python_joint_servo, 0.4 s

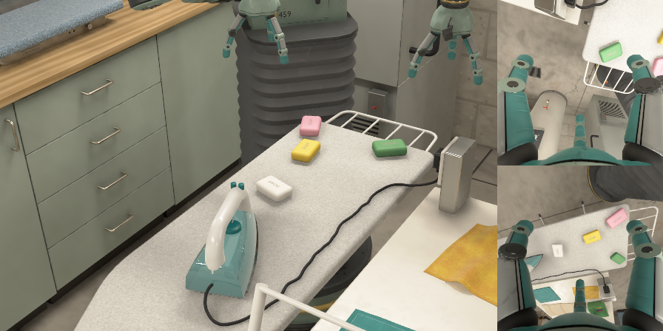R joints 107 38 -76 111 -120 136 116, 420 -167 1153, 0 0 -100, 0 100 0, 142, tips 0 -82 147, 71 41 147, -71 41 147. L joints 108 34 -92 76 -122 126 -92, 569 235 1121, 0 0 -100, 0 -100 0, 142, tips 0 82 147, 71 -41 147, -71 -41 147. Torso joints 380. Camera 1985 -434 1799, -85 12 -52, 17 99 -4
right.servo_j([1.863, 0.662, -1.330, 1.933, -2.090, 2.379, 2.032])
right.gripper.move(0.142)
right.move_thumb(0.000, -0.082, 0.147)
right.move_index(0.071, 0.041, 0.147)
right.move_middle(-0.071, 0.041, 0.147)
left.servo_j([1.880, 0.598, -1.606, 1.330, -2.134, 2.200, -1.599])
left.gripper.move(0.142)
left.move_thumb(0.000, 0.082, 0.147)
left.move_index(0.071, -0.041, 0.147)
left.move_middle(-0.071, -0.041, 0.147)
torso.move(0.380)

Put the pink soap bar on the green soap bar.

right.servo_j([1.861, 0.654, -1.336, 1.945, -2.075, 2.359, 1.960])
right.gripper.move(0.133)
right.move_thumb(0.000, -0.072, 0.147)
right.move_index(0.062, 0.036, 0.147)
right.move_middle(-0.062, 0.036, 0.147)
left.servo_j([1.888, 0.638, -1.617, 1.346, -2.132, 2.200, -1.624])
